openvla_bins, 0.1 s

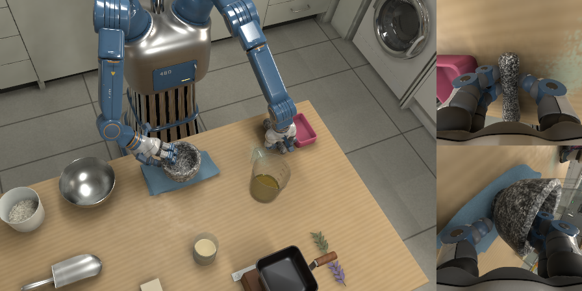R -176 45 1333, 66 47 59, 75 -28 -60, 48, tips 0 -36 116, 15 34 118, -15 35 117. L 220 -11 1467, 10 46 88, -91 40 -10, 21, tips 0 23 116, 15 -21 118, -15 -21 117. Camera 1238, 9 -53 -84

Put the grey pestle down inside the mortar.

126 126 125 128 129 127 112 128 128 128 128 128 128 128 128 128 128 127 126 128 128 128 12 128 128 128 128 128 128 128 128 128
